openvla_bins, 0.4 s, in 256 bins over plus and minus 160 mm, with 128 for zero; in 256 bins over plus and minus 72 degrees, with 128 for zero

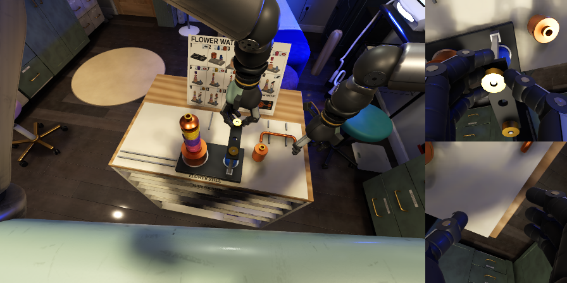R 318 19 605, 0 54 84, 93 -32 21, 64, tips 0 -41 145, 23 40 146, 0 40 147, -23 40 147. L 82 -67 555, 0 53 85, 88 41 -26, 18, tips 0 17 144, 23 -11 144, 0 -19 146, -23 -14 145. Base. Head 3 58. Camera 1516, 0 -53 -85

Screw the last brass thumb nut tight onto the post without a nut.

128 128 128 128 128 128 130 128 128 128 128 128 128 128 128 128 128 128 128 128 130 127 128 174 201 7 128 130 129 128 128 128 128 127 129 128 128 128 128 128 128 128 128
